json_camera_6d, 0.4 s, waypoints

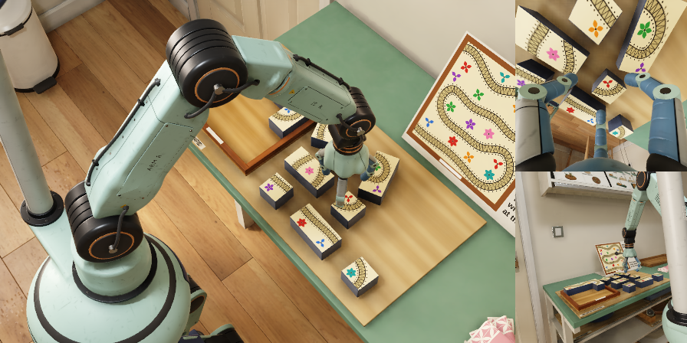R 186 24 1439, 6 52 85, 74 54 -39, 78, tips 0 -47 147, 40 24 147, -41 23 147. Base. Camera 1345, -7 -53 -85
{"arm": {"position": [0.186, 0.024, 1.439], "rotation": [0.665, -0.656, 0.357, 0.744, 0.545, -0.386], "gripper": 0.078, "thumb": [0.000, -0.047, 0.147], "index": [0.040, 0.024, 0.147], "middle": [-0.041, 0.023, 0.147]}, "base": [0.000, 0.000, 0.000]}

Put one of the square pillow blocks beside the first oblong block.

{"arm": {"position": [0.201, 0.066, 1.450], "rotation": [0.758, -0.580, 0.299, 0.649, 0.624, -0.435], "gripper": 0.078, "thumb": [0.000, -0.047, 0.147], "index": [0.041, 0.023, 0.147], "middle": [-0.041, 0.024, 0.146]}, "base": [0.000, 0.000, 0.000]}
